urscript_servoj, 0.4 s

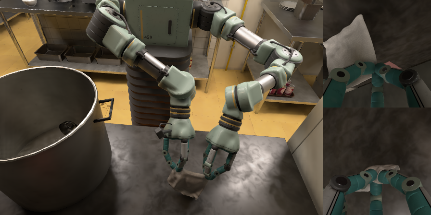R joints 104 -11 -122 72 -127 66 55, 646 117 147, 62 3 -78, -72 -37 -59, 1, tips 0 -9 147, 4 6 146, -9 3 147. L joints 80 46 -83 94 -134 65 114, 663 214 146, 58 -24 -78, 25 96 -11, 0, tips 0 4 147, 8 -7 146, -6 -3 146. Torso joints 446. Camera 960 82 693, -72 -4 -70, -9 100 3
servoj([1.8065, -0.1837, -2.1334, 1.2505, -2.2108, 1.1550, 0.9576]) # right
rq_move(253) # right
set_thumb([0.000, -0.009, 0.147]) # right
set_index([0.004, 0.006, 0.146]) # right
set_middle([-0.009, 0.003, 0.147]) # right
servoj([1.3893, 0.7948, -1.4421, 1.6442, -2.3417, 1.1431, 1.9824]) # left
rq_move(255) # left
set_thumb([0.000, 0.004, 0.147]) # left
set_index([0.008, -0.007, 0.146]) # left
set_middle([-0.006, -0.003, 0.146]) # left
set_torso([0.446])

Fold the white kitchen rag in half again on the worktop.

servoj([1.7880, -0.1902, -2.1472, 1.2777, -2.2488, 1.1569, 1.0097]) # right
rq_move(180) # right
set_thumb([0.000, 0.022, 0.125]) # right
set_index([-0.029, -0.016, 0.112]) # right
set_middle([0.028, -0.016, 0.112]) # right
servoj([1.3551, 0.8123, -1.4420, 1.6765, -2.3731, 1.1251, 2.0134]) # left
rq_move(177) # left
set_thumb([0.000, -0.027, 0.124]) # left
set_index([-0.026, 0.015, 0.113]) # left
set_middle([0.028, 0.016, 0.112]) # left
